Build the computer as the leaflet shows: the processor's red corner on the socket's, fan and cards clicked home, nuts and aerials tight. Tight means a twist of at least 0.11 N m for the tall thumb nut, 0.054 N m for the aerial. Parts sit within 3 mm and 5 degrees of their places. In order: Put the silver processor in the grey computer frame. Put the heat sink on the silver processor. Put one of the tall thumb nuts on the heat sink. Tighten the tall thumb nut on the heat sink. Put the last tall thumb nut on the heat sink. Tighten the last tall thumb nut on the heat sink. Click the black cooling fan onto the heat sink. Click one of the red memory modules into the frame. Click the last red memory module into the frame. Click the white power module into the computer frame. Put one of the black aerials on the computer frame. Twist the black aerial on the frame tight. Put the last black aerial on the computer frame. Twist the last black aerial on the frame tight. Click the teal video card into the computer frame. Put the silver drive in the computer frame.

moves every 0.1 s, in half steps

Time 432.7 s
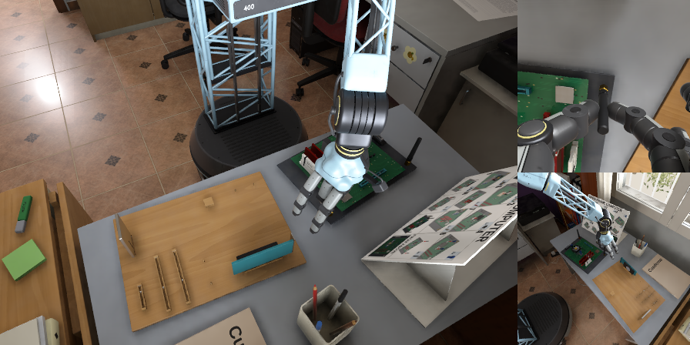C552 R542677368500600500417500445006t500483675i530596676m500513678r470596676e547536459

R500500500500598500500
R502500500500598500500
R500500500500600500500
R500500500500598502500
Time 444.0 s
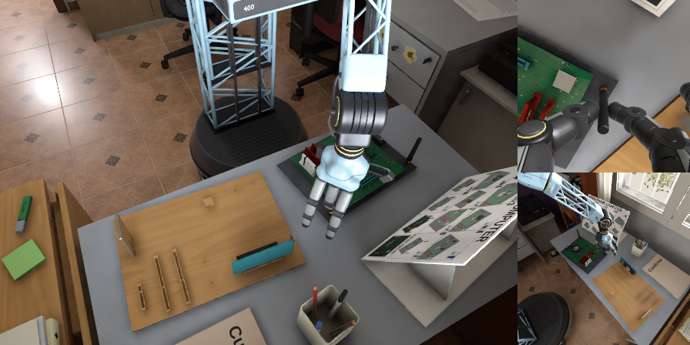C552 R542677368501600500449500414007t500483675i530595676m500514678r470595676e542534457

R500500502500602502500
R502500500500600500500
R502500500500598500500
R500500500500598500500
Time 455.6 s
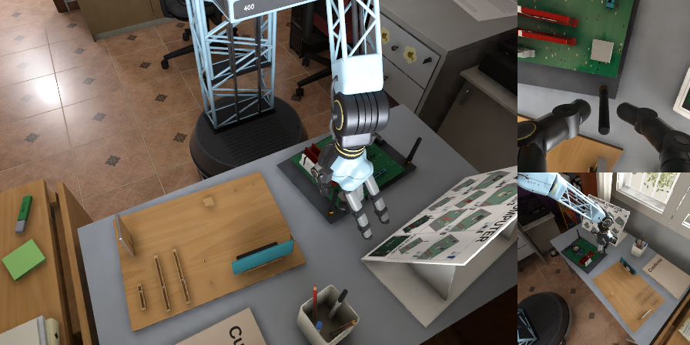C552 R543677368500600500567500426030t500472676i530620661m500526678r470618662e526530452

R500496500i500503497r500504496
R500482500500502502500
R500464500500506502500i500501499r500505496
R500448500498510500500r500505496
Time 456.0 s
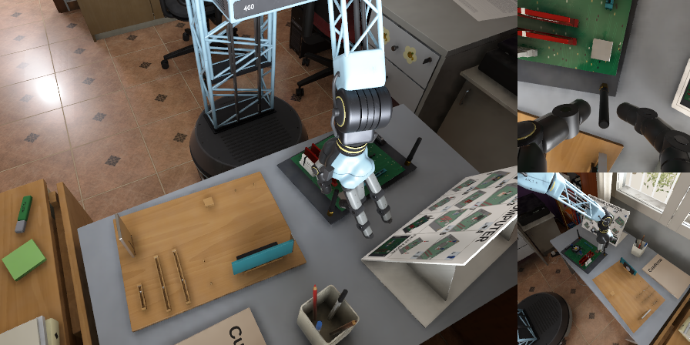C552 R543674368500600501566501425030t500472676i530624657m500526678r470620661e526528454

R500438500500514500500
R498442498500514500500
R494452494500512500500
R492472496
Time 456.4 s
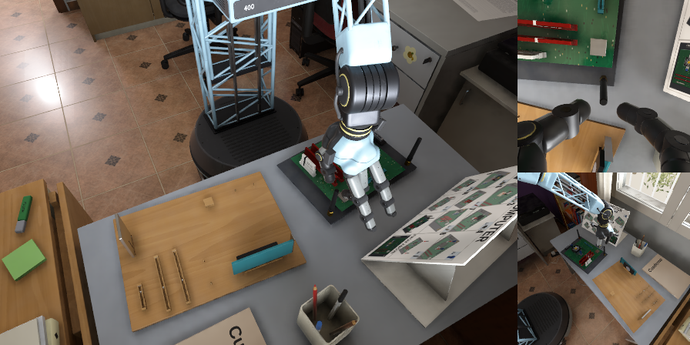C552 R542662368500600500558500419030t500472676i530625657m500526678r470624657e526522458

hold
R500498500
hold
R500500500500502500500
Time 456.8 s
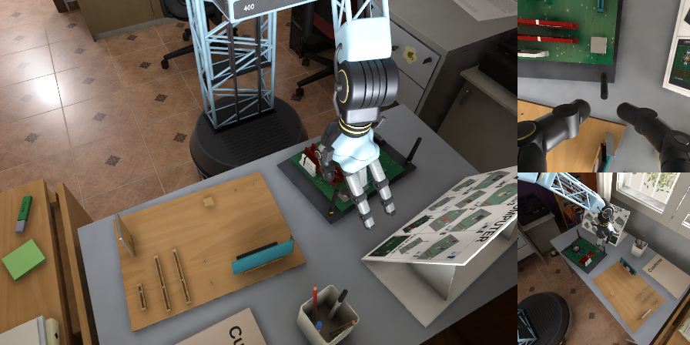C552 R541661368500600500558500418030t500472676i530625657m500526678r470624657e525521458

Rt500496502i500498502m500504502r500498502
Rt500483505i500490508m500521505r500490508
Rt500461506i500478516m500537505r500481514
Rt500446501i500474517m500551500r500473517
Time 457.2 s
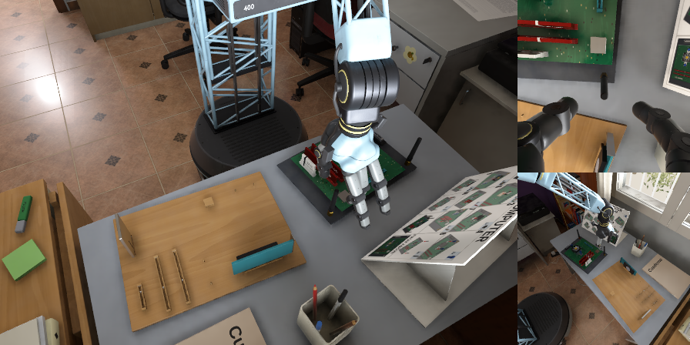C552 R541661368500600500557500418082t500448682i530610668m500554684r470611668e525521458

Rt500454496i500476513m500540496r500476513
Rm500524495
Rt500484495m500513497
Rt500490497m500507498
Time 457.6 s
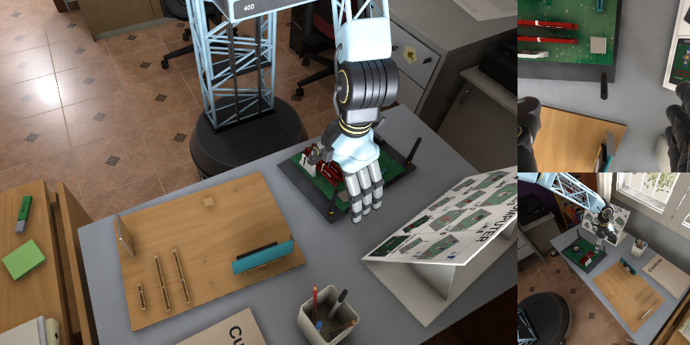C552 R541661368500600500557500418152t500410677i530591678m500589679r470591678e525521458

Rt500496498m500502499
R496498496t500503499i500496500m500496499r500495500
R490498492t500507500i500492500m500492500r500492500
R478500483500502500500t500509500i500490500m500491500r500490500
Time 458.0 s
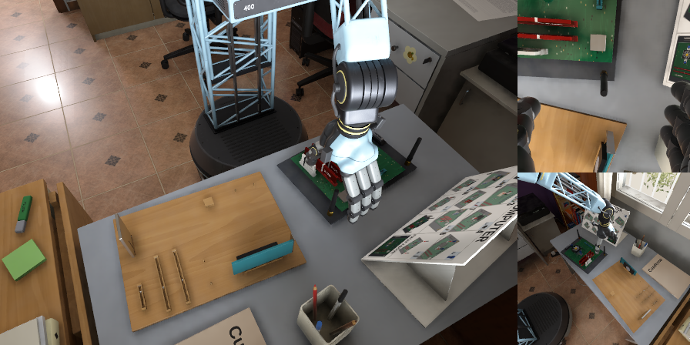C552 R540661367500600500557500418146t500413676i530584678m500583678r470584678e525522458

R465502475500506500500t500510500i500490500m500490500r500491500
R455504467500508500500t500509500i500490500m500490500r500490500
R449504463500508500500t500507499i500490500m500490500r500490500
R449504463500506500500t500506499i500490500m500490500r500490500
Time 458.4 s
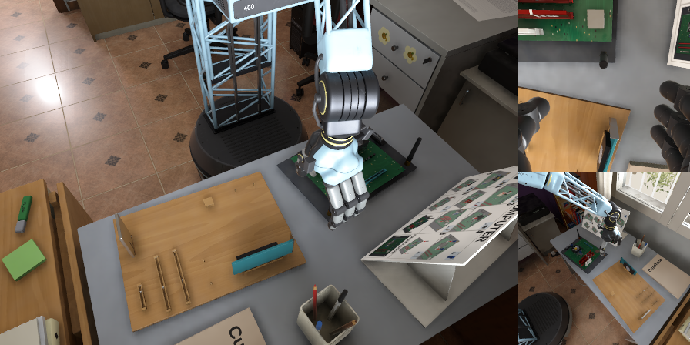C552 R531661360500600500553500415123t500424676i530571678m500570678r470571678e521525454

R451504461500506500500t500506500i500490500m500489500r500489500
R451504463500508500500t500507500i500489500m500489500r500489500
R449504463500508500500t500508500i500489500m500489500r500489500
R451502461498508500500t500509500i500489500m500489500r500489500
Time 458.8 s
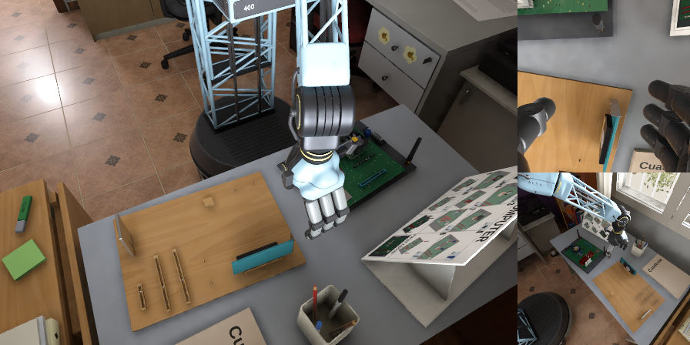C552 R521662352500600500548500412102t500431676i530558678m500557678r470558678e516529449

R451502463500506500500t500509500i500489500m500489500r500489500
R453504463500506500500t500510500i500489500m500488500r500489500
R451504461498508500500t500510500i500489500m500488500r500489500
R451504463498508500500t500511500i500488500m500488500r500489500
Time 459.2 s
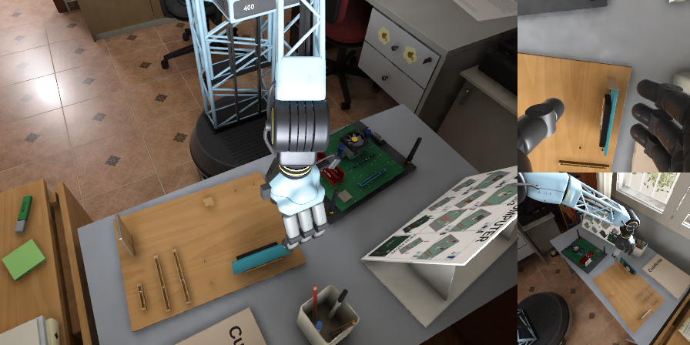C552 R511663345500600500543500410077t500442676i530544678m500542678r470544678e511534445

R451506463500506500500t500510500i500488500m500489500r500489500
R453512465500506500500t500510500i500488500m500495500r500488500
R457522467500506500500t500510500i500495500m500494500r500494500
R463532473498506500500t500511500i500495500m500495500r500495500
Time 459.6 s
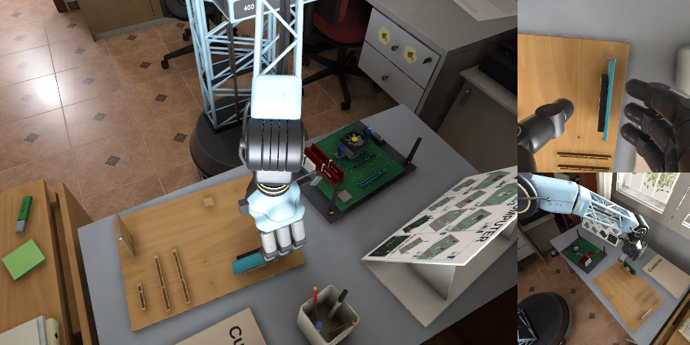C552 R502666338500600501540501408056t500454676i530533678m500533678r470533678e506541440

R469544479498506500500t500512500
R478550487t500512500
R488552490t500504498i500497499m500497499r500497499
R496546496t500510497i500494498m500494498r500493498
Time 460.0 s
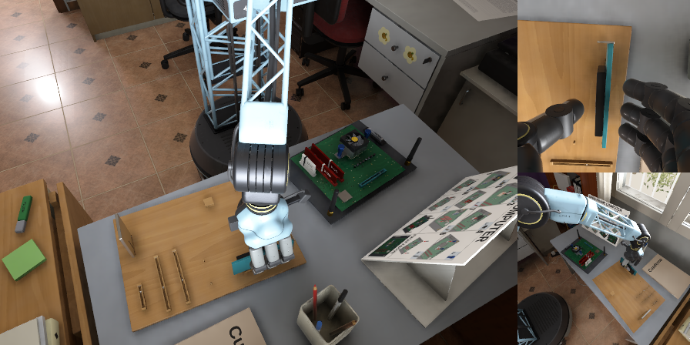C552 R498676335500600500538500407041t500464676i530529678m500529678r470530678e503549436

R502534500t500503500i500501500m500501500r500500499
R502524502r500502501e510514496
R502522502i500503501m500503501
R502520502500500500500
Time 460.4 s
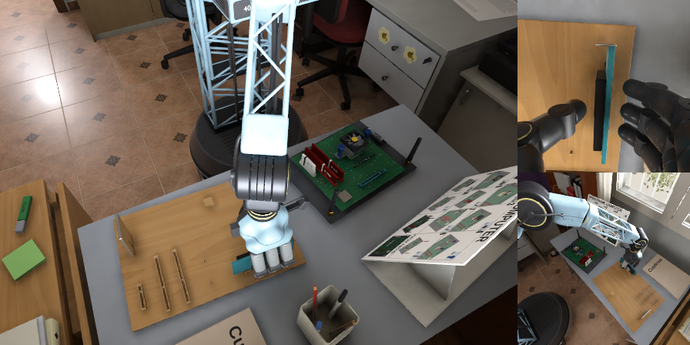C552 R498682335500600500538500407039t500467676i530530678m500530678r470530678e504553434

R500514502
R500508500
R500504500
hold
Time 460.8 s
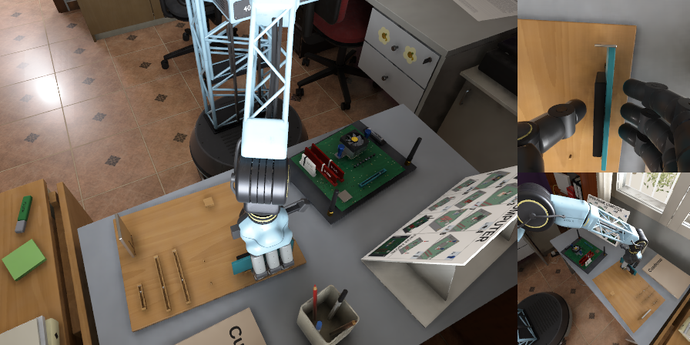C552 R498683335500600500538500407040t500467676i530530678m500530678r470531678e504554434

hold
Rt500501500r500499500
R500500502t500504500i500496500m500496500r500495500
R498500504t500508500i500492500m500493500r500492500
Rt500510500i500490500m500490500r500490500
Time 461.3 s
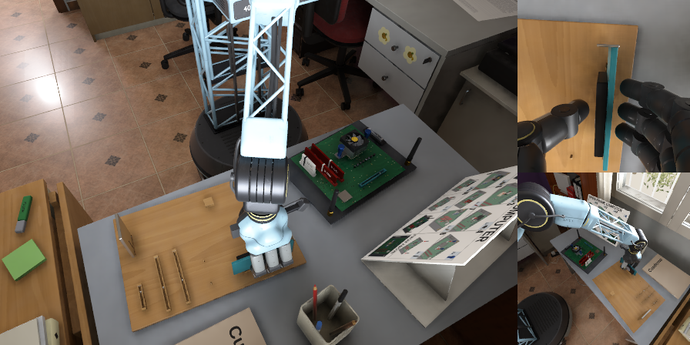C552 R498683336500600500538500407030t500472676i530525678m500526678r470525679e504553434

Rt500512500i500489500m500489500r500489500
Rt500506500i500495500m500494500r500494500
Rt500506500i500494500m500495500r500494500
Rt500505498i500497499m500498499r500497499
Rt500514494i500493497m500493497r500492496
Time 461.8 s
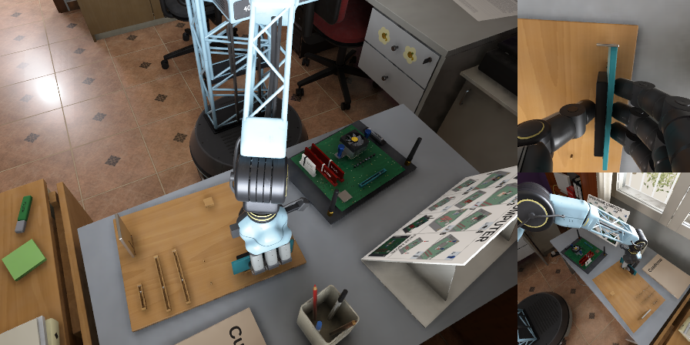C552 R498683336500600500538500407015t500480677i530518679m500518678r470518679e504553434

Rt500522489i500489495m500489495r500488494
Rt500522489i500488495m500489495r500487494
Rt500523489i500487495m500488496r500486495
hold
hold
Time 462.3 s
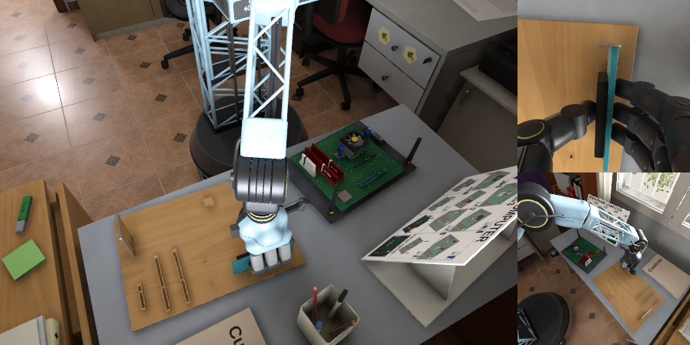C552 R498683336500600500538500407012t500482675i530517678m500517678r470517678e504553434

R498496500
R498494500
R498490502
R500486502
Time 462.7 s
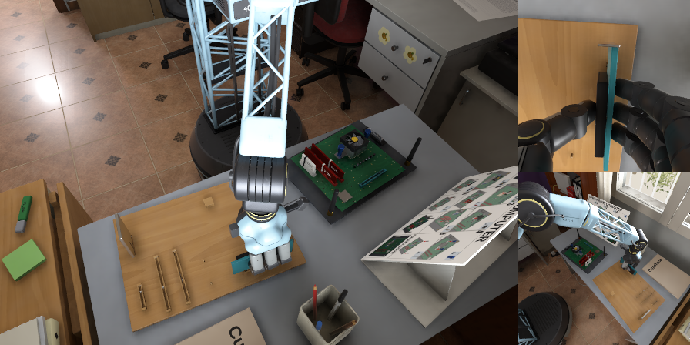C552 R498682336500600500538500407012t500482675i530517678m500517678r470517678e504553434

R500480502
R500476500
R502472500
R506464502
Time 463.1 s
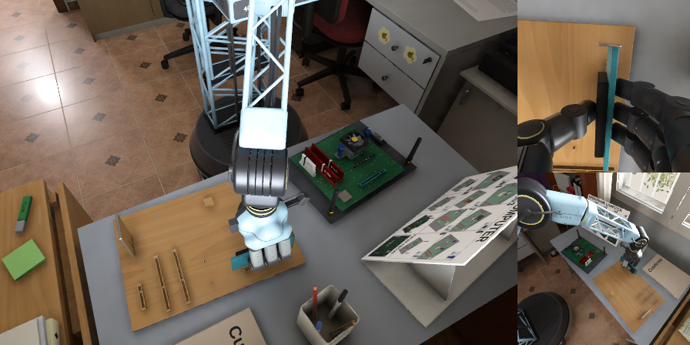C552 R498678336500600500538500407012t500482675i530517678m500517678r470517678e504550435

R512448506
R518430510
R528424517500498500500
R541430527
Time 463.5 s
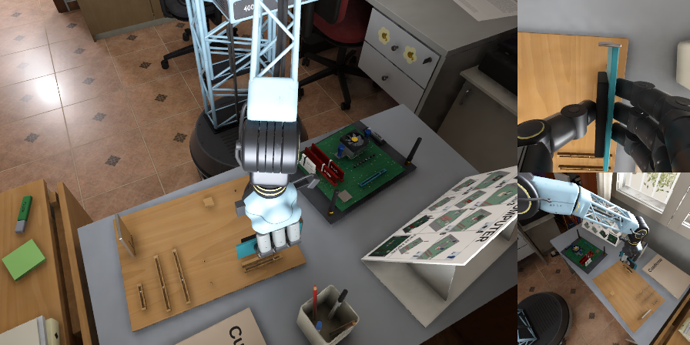C552 R502664338500600500538500408012t500482675i530517678m500517678r470517678e506542440

R553442539502494500500
R561448547502494500500
R565454550500492500500
R567458554500492500500
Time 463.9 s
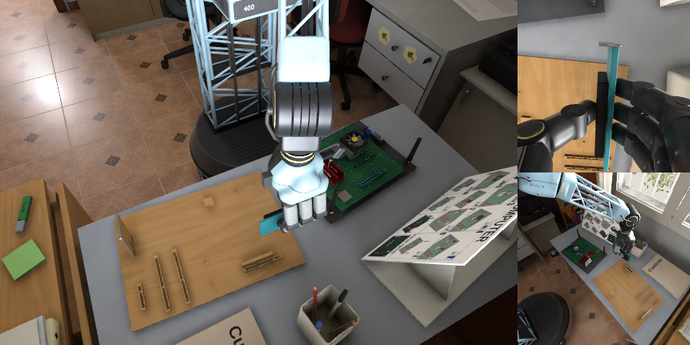C552 R515654348500600499543499409012t500482675i530517678m500517678r470517678e512530448

R569468556
R571480554502494500500
R577492554502494500500
R577498556502494500500
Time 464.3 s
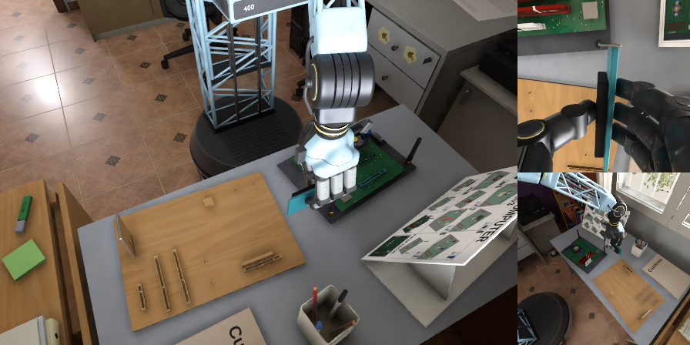C552 R530651359500600500546500411012t500482675i530517678m500517678r470517678e518522456

R577498558500494500500
R575498558500494500500e543476537
R573498560502494500500
R571498560502494500500
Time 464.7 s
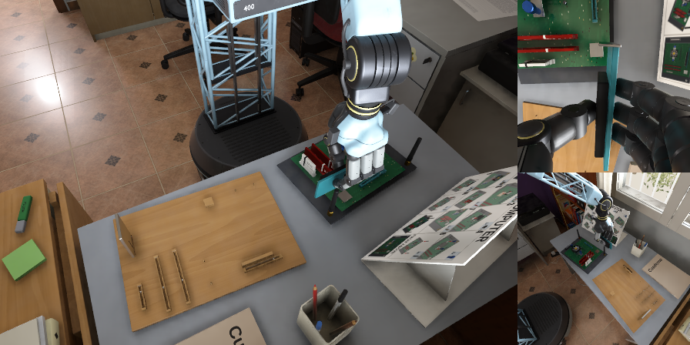C552 R545651371500600500550500413012t500482675i530517678m500517678r470517678e526516463

R569498558502494500500
R571496556500494500500
R573504556500494500500
R571512558500494500500
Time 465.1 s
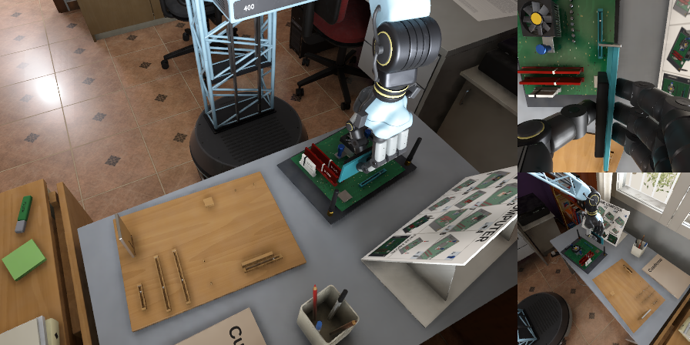C552 R558651381500600500553500415012t500482675i530517678m500517678r470517678e532513470

R567522560500494500500
R563530561
R555542553500498500500
R543552539500498498500
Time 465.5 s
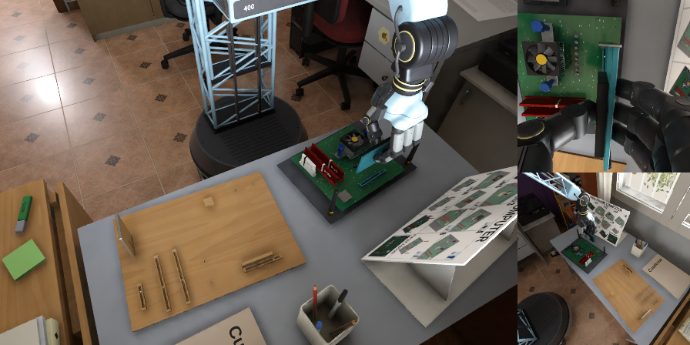C552 R572659394500600500556500417012t500482675i530517678m500517678r470517678e539513475

R525564523
R510570512
R502560504500500500500
R500540502
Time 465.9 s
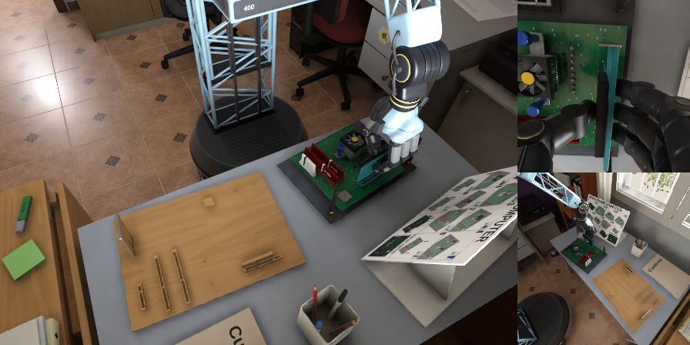C552 R575672396500600500556500417012t500482675i530517678m500517678r470517678e543519471

R500526502
R500522502
R500518500
R500510502t500522490m500487495
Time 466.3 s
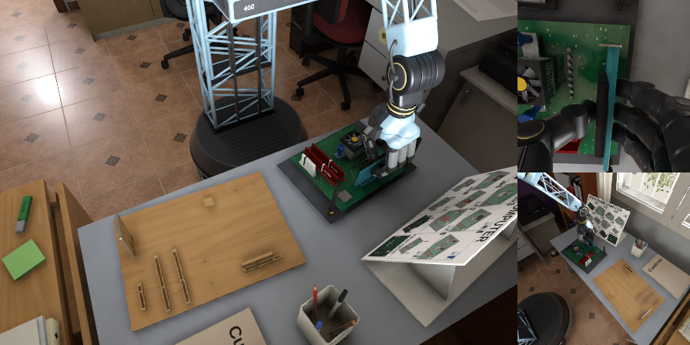C552 R575676396500600500556500417012t500482675i530517678m500517678r470517678e544522469

R500504502
hold
hold
hold
R496502500496500498500
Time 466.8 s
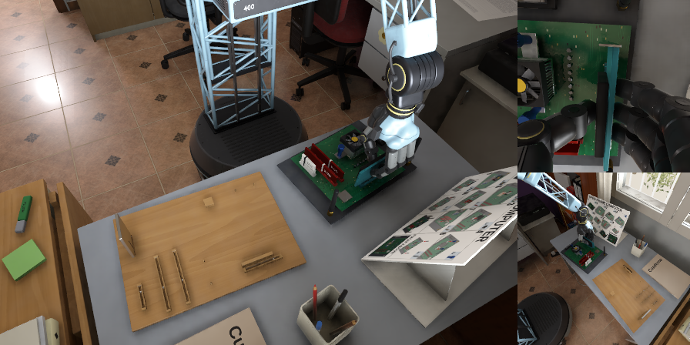C552 R575677396501600500556500417012t500482675i530517678m500517678r470517678e544522468

R494506500494498498500
R494508502496498498500
R498506500
R500504500
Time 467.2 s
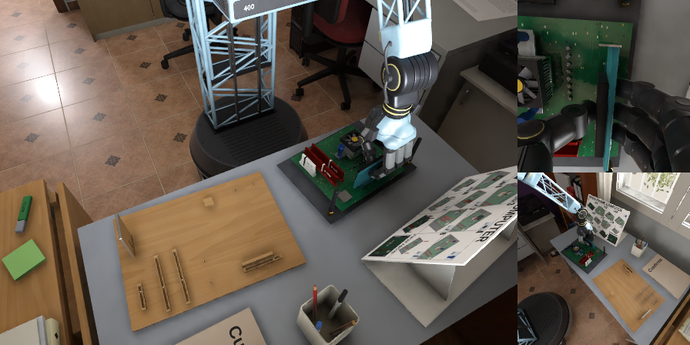C552 R574678396502600497557497418012t500482675i530517678m500517678r470517678e544522468

hold
hold
hold
R500500500
R500502502
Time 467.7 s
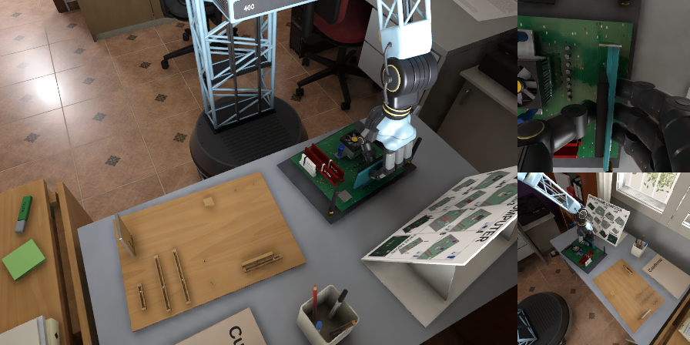C552 R574679396502600497557497418012t500482675i530517678m500517678r470517678e544522468

R500504502
R500506502
R498508500
R498510500
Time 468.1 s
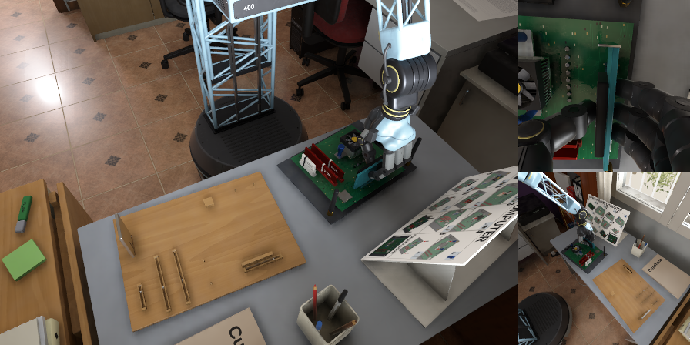C552 R574680396502600497557496418012t500482675i530517678m500517678r470517678e544522468

hold
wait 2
R500508502
R500512502
R500514502
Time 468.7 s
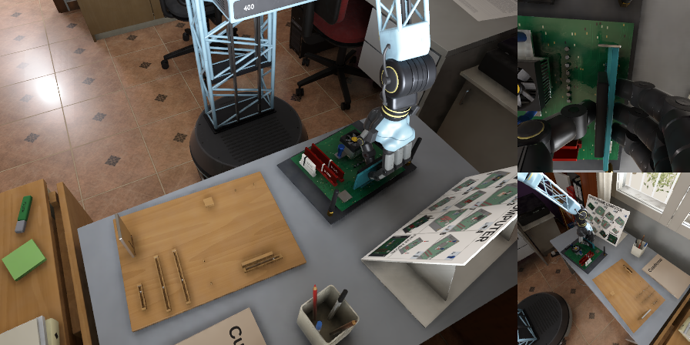C552 R574680396502600497557496418012t500482675i530517677m500517677r470517678e544523468

R500516502
R500518502
R500520502
R498522502
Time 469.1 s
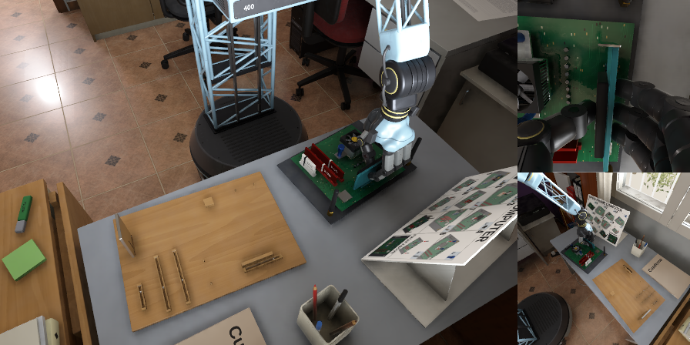C552 R574681397502600497557496418011t500482675i530517677m500517677r470517678e544523467

R498524502
hold
R498524502
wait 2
R498520502
R498514502
R498510502
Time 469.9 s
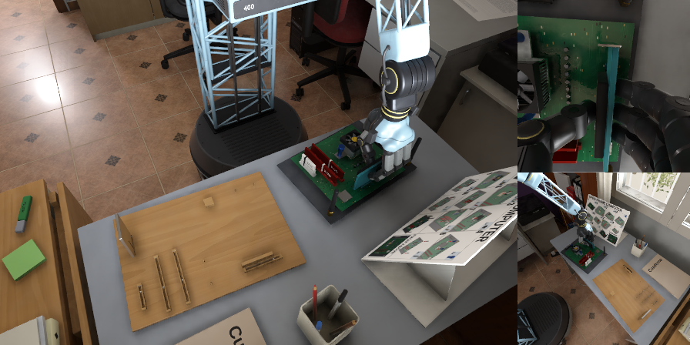C552 R574681397502600497557496418011t500482675i530517677m500517677r470516678e544523467

R498506502
R498502502
R498500502
hold
R500500502
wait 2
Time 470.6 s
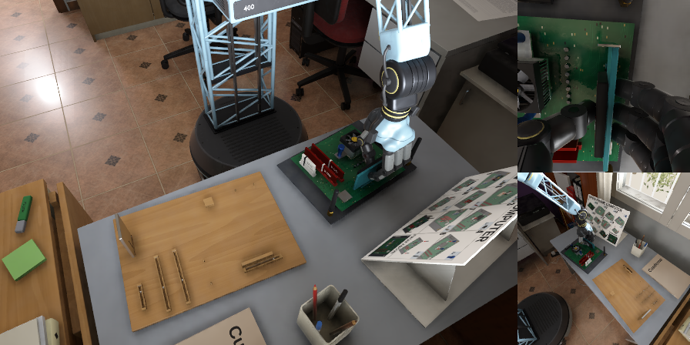C552 R574681397502600497557496418012t500481675i530517678m500517678r470517678e544523468

R500498502t500518492i500490497m500491497r500489496
R500496502t500515494i500492497m500493497r500491497
R500494502t500512496i500493498m500494498r500492498
R500492502t500511496i500494498m500494498r500493498
R500490500t500510497m500495499r500494498
R500490500t500509497i500495499
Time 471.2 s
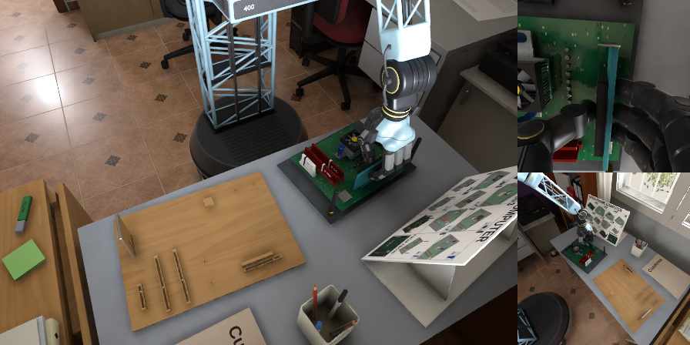C552 R574680397502600497557497418013t500481676i530518678m500518678r470517679e544523468

R500488500t500508497m500496499r500495498
Ri500495498
hold
Rt500507497
hold
Ri500496498
Rt500505498i500497499m500497499r500496499
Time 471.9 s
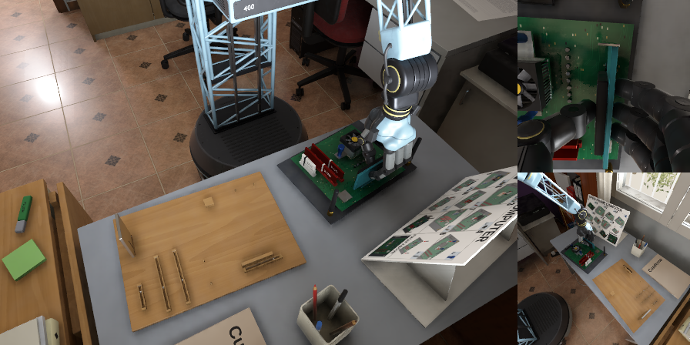C552 R574679397502600497557497418014t500480676i530518678m500518678r470518679e544522468

Rt500502500i500499500m500499500r500499500
Rt500499500i500501500m500501500r500501500
hold
Ri500501500m500501500r500501500
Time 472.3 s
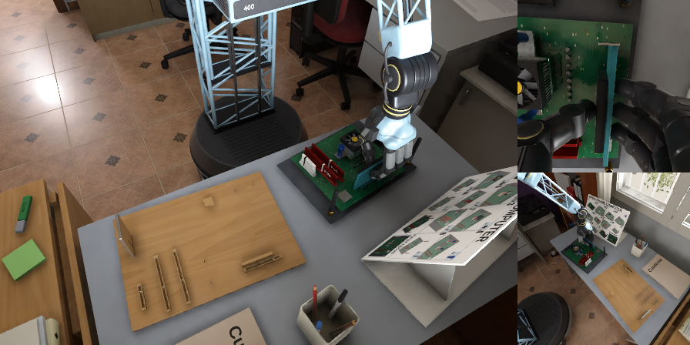C552 R574679397502600497557497418017t500479676i530519679m500519679r470519679e544522468

Rt500499500i500501500m500501500r500501500
Rt500497500i500503500m500503500r500503500
Rt500493500i500506500m500506500r500507500
Rt500491499i500509499m500509499r500509499
hold
